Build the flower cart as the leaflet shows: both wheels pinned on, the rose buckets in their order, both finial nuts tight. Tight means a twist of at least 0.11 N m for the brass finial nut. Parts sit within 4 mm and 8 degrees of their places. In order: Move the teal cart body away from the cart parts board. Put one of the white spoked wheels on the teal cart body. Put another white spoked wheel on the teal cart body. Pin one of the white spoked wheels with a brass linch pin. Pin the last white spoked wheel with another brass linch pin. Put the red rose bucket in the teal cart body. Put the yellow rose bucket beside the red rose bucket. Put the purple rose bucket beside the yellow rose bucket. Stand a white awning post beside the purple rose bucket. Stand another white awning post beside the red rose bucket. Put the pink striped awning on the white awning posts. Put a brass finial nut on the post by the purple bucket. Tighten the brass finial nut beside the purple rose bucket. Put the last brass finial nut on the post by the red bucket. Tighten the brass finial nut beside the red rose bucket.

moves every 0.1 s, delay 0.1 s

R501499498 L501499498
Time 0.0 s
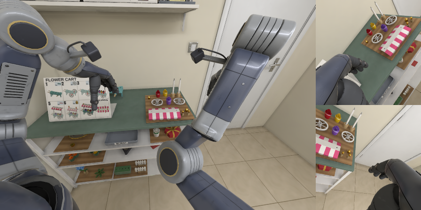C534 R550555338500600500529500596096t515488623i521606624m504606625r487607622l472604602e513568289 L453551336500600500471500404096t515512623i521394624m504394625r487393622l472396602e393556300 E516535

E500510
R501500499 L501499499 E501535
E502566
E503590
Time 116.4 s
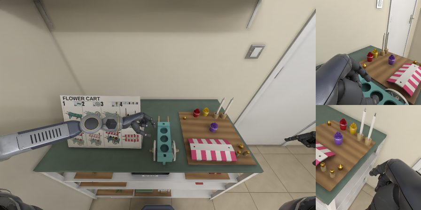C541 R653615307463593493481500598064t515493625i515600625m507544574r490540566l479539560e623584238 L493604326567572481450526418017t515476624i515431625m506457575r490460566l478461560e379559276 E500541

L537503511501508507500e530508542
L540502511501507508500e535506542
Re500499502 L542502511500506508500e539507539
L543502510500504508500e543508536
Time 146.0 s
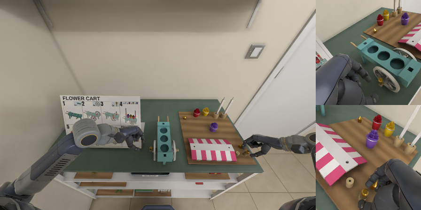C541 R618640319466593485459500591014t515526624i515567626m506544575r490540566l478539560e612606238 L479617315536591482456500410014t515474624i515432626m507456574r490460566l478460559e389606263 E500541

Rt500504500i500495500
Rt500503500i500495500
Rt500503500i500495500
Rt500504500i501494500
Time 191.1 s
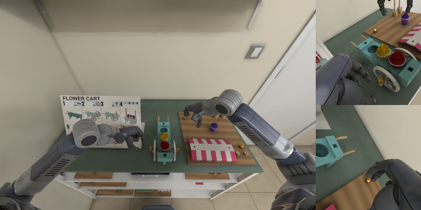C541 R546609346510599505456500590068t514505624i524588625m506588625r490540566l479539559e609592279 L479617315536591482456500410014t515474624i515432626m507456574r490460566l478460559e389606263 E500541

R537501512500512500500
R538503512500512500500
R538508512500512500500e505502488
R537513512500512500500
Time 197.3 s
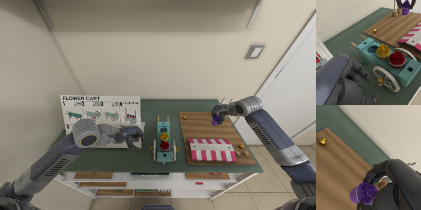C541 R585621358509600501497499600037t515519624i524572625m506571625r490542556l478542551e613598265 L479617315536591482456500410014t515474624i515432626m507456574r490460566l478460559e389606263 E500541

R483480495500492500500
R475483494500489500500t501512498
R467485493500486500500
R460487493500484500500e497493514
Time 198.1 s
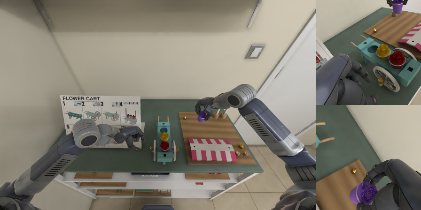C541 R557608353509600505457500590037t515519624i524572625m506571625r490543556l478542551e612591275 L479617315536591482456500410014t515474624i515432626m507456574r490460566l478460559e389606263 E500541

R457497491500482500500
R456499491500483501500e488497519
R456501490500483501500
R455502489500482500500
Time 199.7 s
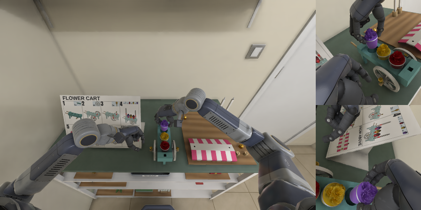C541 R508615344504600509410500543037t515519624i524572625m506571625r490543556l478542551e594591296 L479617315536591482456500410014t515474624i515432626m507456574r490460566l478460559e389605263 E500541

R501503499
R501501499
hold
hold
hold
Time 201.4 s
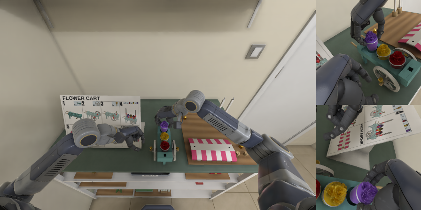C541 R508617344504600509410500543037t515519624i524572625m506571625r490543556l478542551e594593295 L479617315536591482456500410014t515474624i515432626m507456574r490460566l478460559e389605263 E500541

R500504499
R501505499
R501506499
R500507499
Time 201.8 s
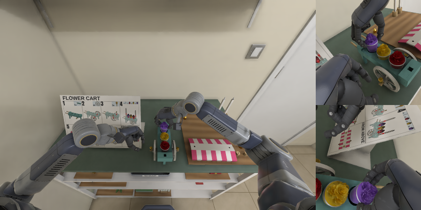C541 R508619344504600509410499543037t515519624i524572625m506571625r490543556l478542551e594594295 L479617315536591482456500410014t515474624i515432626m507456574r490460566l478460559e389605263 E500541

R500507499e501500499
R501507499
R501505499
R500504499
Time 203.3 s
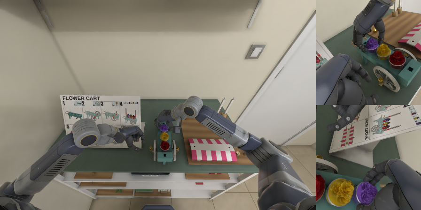C541 R508624344504600509410500543042t515517624i524574625m506573625r490543556l478542551e594596293 L479617315536591482456500410014t515474624i515432626m507456574r490460566l478460559e389605263 E500541

Rt500495500r500496503l500500503
Rr500499505l500499503
Rr500499503l501498506
Rr500501505
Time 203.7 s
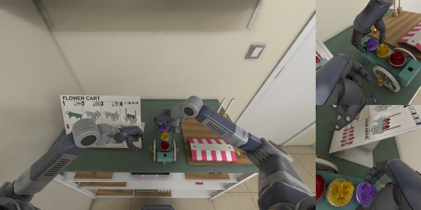C541 R508624344504600509410499543055t515511624i524581625m506582625r490540559l478541553e594596293 L479617315536591482456500410014t515474624i515432626m507456574r490460566l478460559e389605263 E500541

R501496498r500499505l500500503
R501492498r500499505l500500502
R501488499r500500502
R500486499r500500501
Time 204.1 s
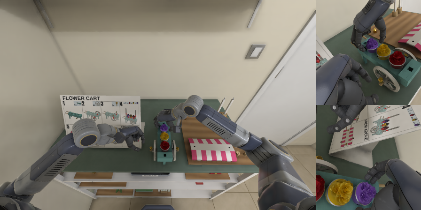C541 R508622344504599509410499543056t515511624i524582625m506582625r490540565l478540558e594595294 L479617315536591482456500410014t515474624i515432626m507456574r490460566l478460559e389605263 E500541

R500483499
R500481499499500500500
R500478498
R501478499500500500500
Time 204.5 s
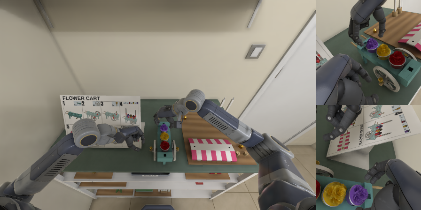C541 R508615344504600509410500543056t515511624i524582625m506582625r490540566l479540559e594592296 L479617315536591482456500410014t515474624i515432626m507456574r490460566l478460559e389605263 E500541

R501486499
hold
hold
hold
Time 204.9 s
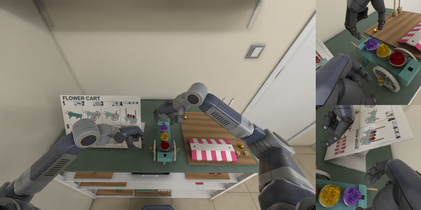C541 R508609344504600509410500543056t515511624i524582625m506582625r490540566l479540559e594589298 L479617315536591482456500410014t515474624i515432626m507456574r490460566l478460559e389605263 E500541

R508496502500503500500t500509500i500492500m500491500
R517492505500506500500t500503500i500499500m500499500e509494495
R525489507500508500500t500507499i500497500m500497499r500500498l500500499
R530488509499510501500t500504500i500495500m500495500r500500501l500499501
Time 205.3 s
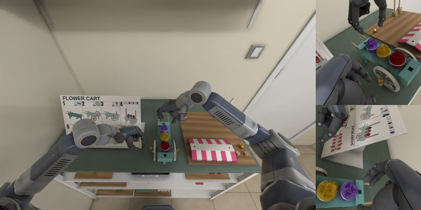C541 R513607345504600508412500548047t515516624i524578625m506578625r490540566l479540559e596588296 L479617315536591482456500410014t515474624i515432626m507456574r490460566l478460559e389606262 E500541

R534486511499511501500i500495500m500495500r500500501
R537485511500512500500t500503500i500495500m500496500r500500501e516492490
R538485511499513500500t500501500i500499500m500499500
R538485511499512501500t500505499i500498500m500497499r500500498l501501499
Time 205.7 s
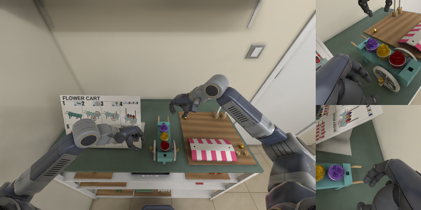C541 R526602350504600507421499561038t515520624i524573625m506574625r490540566l478539560e602585292 L479617315536591482456500410014t515474624i515432626m507456574r490460566l478460559e389606263 E500541

R537488511499512500500t500501500i500499500m500499500r500500499l501500500
R537491512500512500500t500504500i500497500m500498500l500500499e511493489
R537492512500512500500t500500501i500499500m500500501r500500501l500500501
R538492512499511500500t500505500i500497500m500497500r500500499l500500499
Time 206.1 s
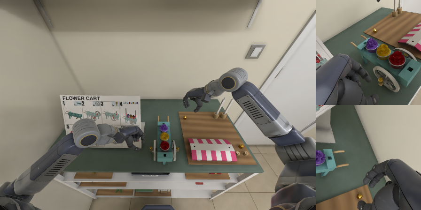C541 R545596356504600505435499576032t515523624i524571625m506572625r490540565l479539559e608583287 L479617315536591482456500410014t515474624i515432626m507456574r490460566l478460559e389606263 E500541

R537494513499511500500t500499500i500501500m500500501r500500501l500500501
R537497513500511501500m500501500
R539498514500512501500m500501500e507496492
R541498516500512500500t500498500
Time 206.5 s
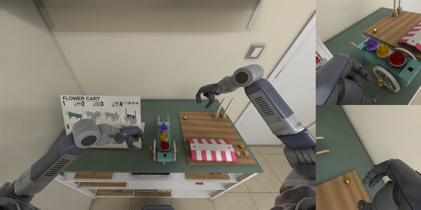C541 R562595362503600502449500586032t515523624i524571625m506571626r490540566l479539560e611582283 L479617315536591482456500410014t515474624i515432626m507456574r490460566l478460559e389606262 E500541

R542498518500512500500l500500499
R543499519500513501500
R543498520500513501500e502492501
R543497520500513501500
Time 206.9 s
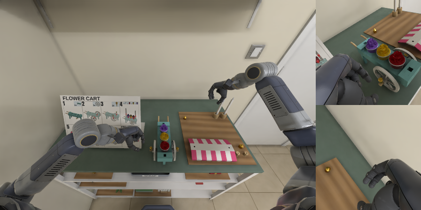C541 R581594370502600501467500594034t515522624i524571625m506571625r490540566l478539559e613580281 L479617315536591482456500410014t515474624i515432626m507456574r490460566l478460559e389606262 E500541

R542498518500512501500
R540498517500511501500
R536498516500511501500e497488507
R532498515500510500500
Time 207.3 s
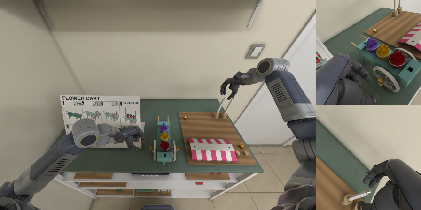C541 R599593379500600500485500599034t515522624i524571625m506571625r490540566l478539559e612575283 L479617315536591482456500410014t515474624i515432626m507456574r490460566l478460559e389606263 E500541

R528499513501508500500
R524501512501507500500
R520501509501505500500
R516502506500504499500
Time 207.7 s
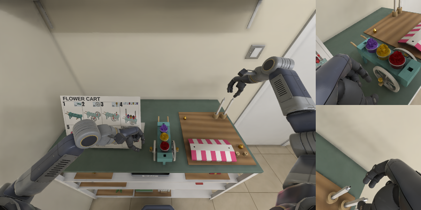C541 R611594385499600500497500600034t515522624i524571625m506571625r490540566l478539559e610572287 L479618315536591482456500410014t515474624i515432626m507456574r490460566l478460559e389606262 E500541

R511503504500503499500
R508504503501503500500
R505504501
R503503500
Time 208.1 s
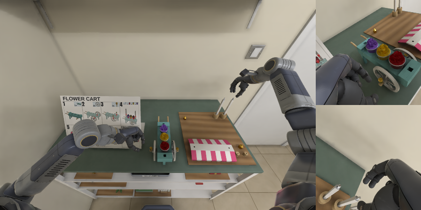C541 R617596387499600500501500600034t515522624i524571625m506571625r490540566l478539559e609571288 L479618315536591482456500410014t515474624i515432626m507456574r490460566l478460559e389606262 E500541

R501501499500500499500
hold
hold
hold
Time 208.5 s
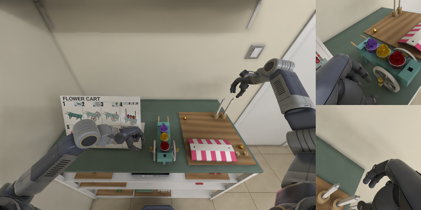C541 R617597387500600500501500600034t515522624i524571625m506571625r490540566l478539559e609571288 L479618315536591482456500410014t515474624i515432626m507456574r490460566l478460559e389606262 E500541

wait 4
R499501498t500501500m500499500
R500505498t500505499i500498500m500497499r500500499
R500509498500499500500t500503500i500497500m500496500r500501500
R500512497i500499500m500499500
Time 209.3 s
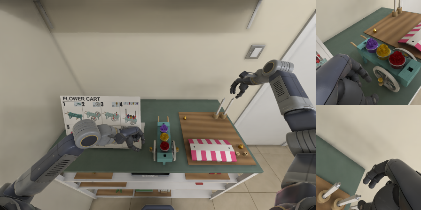C541 R617599387500600500501500600030t515525624i524570625m506570625r490540566l478539559e609572288 L479618315536591482456500410014t515474624i515432626m507456574r490460566l478460559e389606262 E500541

R500513498t500505499i500497499m500497499r500500498l501500499
R499514499t500499500i500499500m500499500r500499500l501500500
R498513499t500503500i500498500m500497500r500500499
R499512499t500498501i500502501m500501501r500500501l500500501e501504499
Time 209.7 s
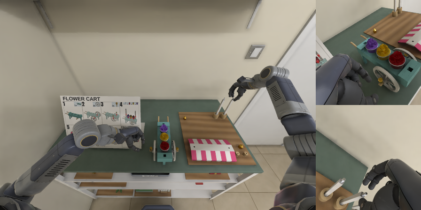C541 R617605387500600500500500600025t515527624i524568625m506567625r490540565l479539559e609576287 L479618315536591482456500410014t515474624i515432626m507456574r490460566l478460559e389606262 E500541

R499510499t500504500i500499500m500498500r500500499l500501500
R499505499t500499500m500501500r500500501
R499502499
Rl500500501
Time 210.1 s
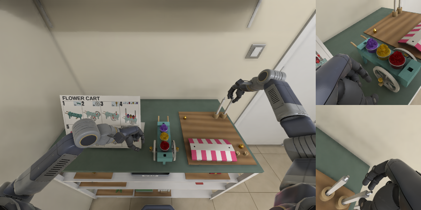C541 R617608387500600500501500600023t515528624i524568625m506566625r490540565l479539559e610577286 L479617315536591482456500410014t515474624i515432626m507456574r490460566l478460559e389605263 E500541

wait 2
Rt500504500i500496500m500495500
hold
Ri500496500m500495500
Rt500503500i500496500m500495500
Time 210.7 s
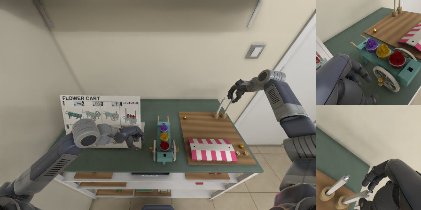C541 R617608387500600500500500600021t515528624i524565625m506565625r490540566l479539560e610577286 L479617315536591482456500410014t515474624i515432626m507456574r490460566l478460559e389605263 E500541

Rt500503500i500496500m500495500
Rt500503500i500496500m500495500
Rt500503500i500496500m500495500
Rt500503500i500496500m500495500
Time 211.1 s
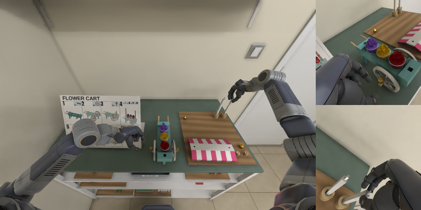C541 R617608387500600500500500600011t515533624i524560625m506558625r490540566l479539560e610577286 L479617315536591482456500410014t515474624i515432626m507456574r490460566l478460559e389605263 E500541

Rt500499500i500496500m500499500
Ri500495500m500501499
Ri500495500
Rt499501500i500498500m500499500
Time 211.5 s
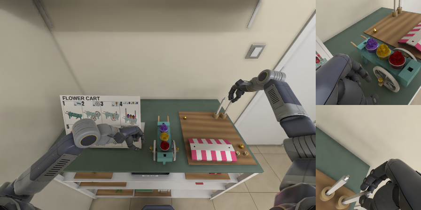C541 R617608387500600500500500600008t516532624i524555625m506556626r490540566l479539560e610577286 L479617315536591482456500410014t515474624i515432626m507456574r490460566l478460559e389605263 E500541

Rt500506499i499500499m500496499r500500499l500500499
R499497499t500503500i500498500m500497500
R500495499t500501500i500499500m500499500
R500492499t500504499i500498500m499497499
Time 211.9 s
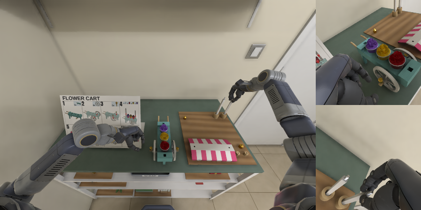C541 R617608387500600500500500600005t516534624i524552625m507555625r490540566l479540559e610577286 L479617315536591482456500410014t515474624i515432626m507456574r490460566l478460559e389605263 E500541

R499490498t500509497i499497498m499495497r500500497l500500498
R499489498t500511497i499496498m499494497l501500497
R500489499t500510497r500500497
R500488499m500494497r500500497l501501498
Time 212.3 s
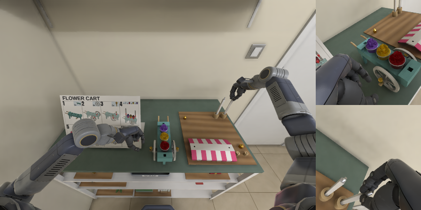C541 R617605387500600500500500600001t516535624i523550624m506555625r490540563l479540557e610575287 L479617315536591482456500410014t515474624i515432626m507456574r490460566l478460559e389605263 E500541

R500486499t499506498i499499500m500495498r500500497l500500498
R500485499r500500497l500500498
R499483499m500495498r500500497l500500498
R499486499l500501498
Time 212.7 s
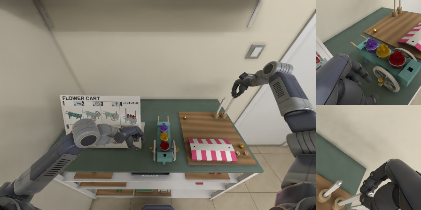C541 R617599387500600500500500600001t516536624i523550625m506555625r490540560l479540555e610572288 L479617315536591482456500410014t515474624i515432626m507456574r490460566l478460559e389605263 E500541

hold
Rt499506498r499501499l500501498
R500499499
hold
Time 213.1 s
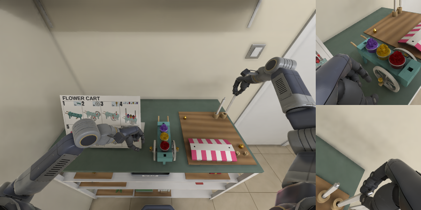C541 R617596387500600500500500600002t516536624i523550625m506555625r490540558l479541552e609570288 L479617315536591482456500410014t515474624i515432626m507456574r490460566l478460559e389605263 E500541

Rt498506498r500502499
hold
R499499499
hold
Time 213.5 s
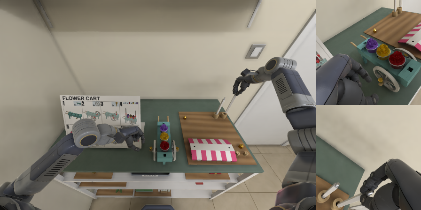C541 R617596387500600500500500600002t515535624i523550625m506555626r490542557l478541551e609570288 L479617315536591482456500410014t515474624i515432626m507456574r490460566l478460559e389605263 E500541

hold
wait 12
Ri501500500m500494497
hold
hold
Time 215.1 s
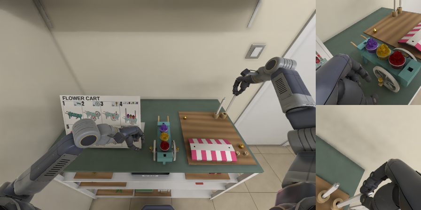C541 R617596387500600500500500600002t515535624i523550625m506555626r490543557l478541551e609570288 L479617315536591482456500410014t515474624i515432626m507456574r490460566l478460559e389605263 E500541

hold
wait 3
Rm499493496r500501499
Rt499507498l500501500
Ri499499500
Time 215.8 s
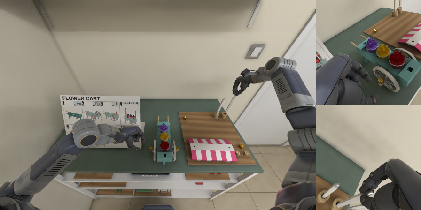C541 R617596387500600500500500600002t515535624i524550625m506555625r490543556l478541551e609570288 L479617315536591482456500410014t515474624i515432626m507456574r490460566l478460559e389605263 E500541

Ri499498499
Ri499497499
Rt499508498
hold
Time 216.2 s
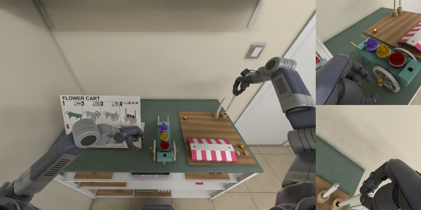C541 R617596387500600500500500600001t515535624i523549624m506555625r490543556l478542551e609570288 L479617315536591482456500410014t515474624i515432626m507456574r490460566l478460559e389605263 E500541

Ri499499499
hold
Rt498507498m500494498
Rt498506498i500499500
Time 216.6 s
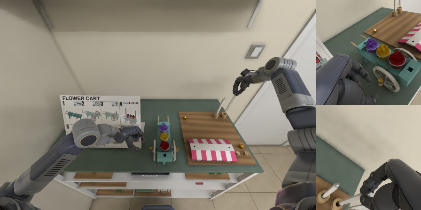C541 R617596387500600500500500600001t515535624i523549624m506555625r490543556l478542551e609570288 L479617315536591482456500410014t515474624i515432626m507456574r490460566l478460559e389605263 E500541

R499497496500499500500
R499495491500498500500i500499500m500494497
R498492486500496500500
R497491483500494500500
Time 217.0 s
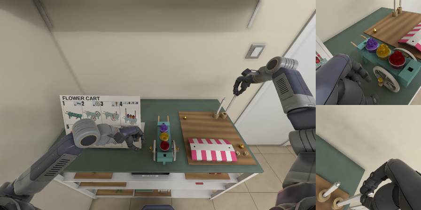C541 R617595386500600500499500600002t514535624i523549624m506555626r490543556l478542551e610570287 L479617315536591482456500410014t515474624i515432626m507456574r490460566l478460559e389605262 E500541

R495489482500493500500
R493488482499491500500e506497491
R490488481499490501500
R485488480500488501500
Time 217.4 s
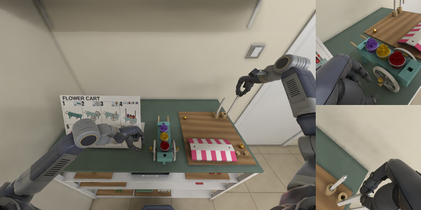C541 R615591378500600500488500599002t514535624i523549624m506555625r490543556l478542551e613571283 L479617315536591482456500410014t515474624i515432626m507456574r490460566l478460559e389606263 E500541

R480490479500487500500
R475491479500486500500
R471491481500485500500t499508497m499493496
R470491485499485500500t500509497i500499499e500499500
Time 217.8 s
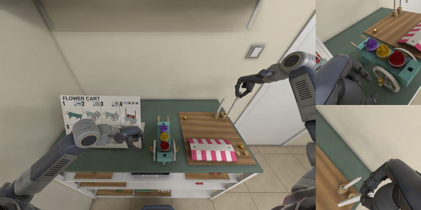C541 R607587370500600500469500595002t514535624i523549624m506555625r490543556l478542551e616573279 L479617315536591482456500410014t515474624i515432626m507456574r490460566l478460559e389606262 E500541

R471492488499486500500t500510497i500498499m500492496
R472493490500486501500
R472495492500486501500t499509497
R471495493500486500500
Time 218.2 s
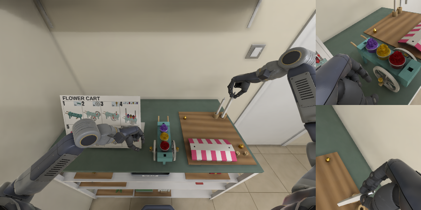C541 R594583364500600500449500586001t515535624i523548624m507555625r490543556l478542551e615573279 L479617315536591482456500410014t515474624i515432626m507456574r490460566l478460559e389606263 E500541

R471494493500487500500
R471495493500486500500e495497508
R472497494500486500500
R472497495499486500500
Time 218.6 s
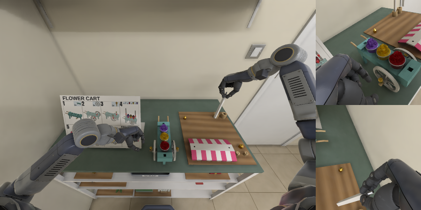C541 R583581362500600500434500575001t515535624i523548624m507555625r490543556l478542551e613573283 L479617315536591482456500410014t515474624i515432626m507456574r490460566l478460559e389605263 E500541

R471497496500485501500
R471497497500485501500
R470497496500486500500
R470496496500486500500e489495514
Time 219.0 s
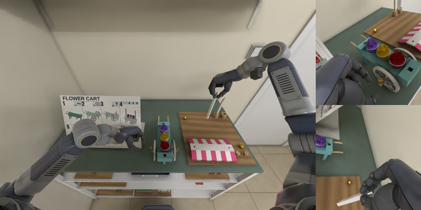C541 R569581360500600500417500556001t515535624i523548624m507555625r490543556l478542551e609573288 L479617315536591482456500410014t515474624i515432626m507456574r490460566l478460559e389606262 E500541

R470497496500486500500
R470498496500486500500
R470498496500487501500i499500500
R470498496500487501500
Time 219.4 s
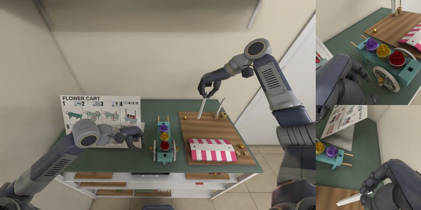C541 R556580359500600500407500536001t515535624i523548624m507555625r490543556l478542551e604571294 L479617315536591482456500410014t515474624i515432626m507456574r490460566l478460559e389606263 E500541

R472499497500487500500
R473499497500488500500t499508498e486494512
R474499496500488500500t499506498i501500500m499493496
R474499495500488500500
